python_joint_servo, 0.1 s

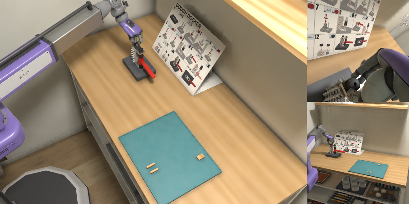R joints -6 93 255 -36 -87 81, 823 -30 164, 0 0 -100, 25 -97 0, 17, tips 15 31 122, 24 64 123, 6 63 123, -8 28 64, -17 31 56. Torso joints 708. Base. Camera 27 -942 1172, 45 44 -78, 70 -71 0
arm.servo_j([-0.099, 1.623, 0.255, -0.633, -1.522, 1.415])
arm.gripper.move(0.017)
arm.move_thumb(0.015, 0.031, 0.122)
arm.move_index(0.024, 0.064, 0.123)
arm.move_middle(0.006, 0.063, 0.123)
arm.move_ring(-0.008, 0.028, 0.064)
arm.move_little(-0.017, 0.031, 0.056)
torso.move(0.708)
base.move(0.000, 0.000, 0.000)

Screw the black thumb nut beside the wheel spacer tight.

arm.servo_j([-0.104, 1.618, 0.296, -0.640, -1.739, 1.701])
arm.gripper.move(0.003)
arm.move_thumb(0.017, 0.043, 0.119)
arm.move_index(0.023, 0.059, 0.121)
arm.move_middle(0.006, 0.058, 0.121)
arm.move_ring(-0.008, 0.028, 0.062)
arm.move_little(-0.016, 0.031, 0.057)
